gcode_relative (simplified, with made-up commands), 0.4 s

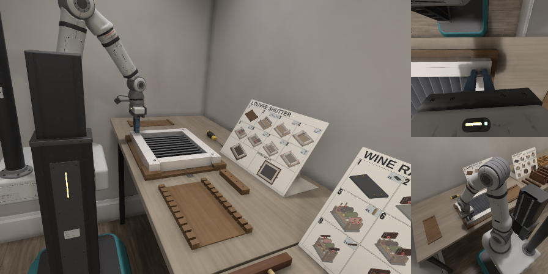R 168 -291 68, 0 0 -100, 100 8 0, 15. Base. Camera -984 -59 445, 83 -45 -32, -45 -89 9

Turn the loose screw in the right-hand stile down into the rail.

G91 G1 X0.0 Y-0.5 Z-0.4 A0.0 B0.0 C0.0 S0.0
